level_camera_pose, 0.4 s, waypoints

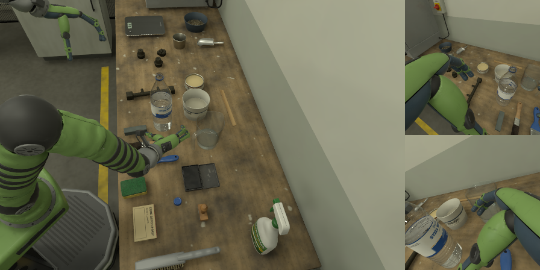R -79 843 593, -17 58 80, 98 -2 22, 118, tips 16 -28 141, 24 110 144, 6 110 144. L -343 581 738, 34 91 -23, -55 0 -83, 118, tips 15 28 141, 23 -110 144, 6 -110 144. Camera 1002, 7 82 57, 100 -8 0
R480711398483558580598498522118t500500500i500500500m500500500 L414645435534591477445500417118t500500500i500500500m500500500

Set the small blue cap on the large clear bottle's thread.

R488720370487586550597499526118 L437669444568558456446500416118
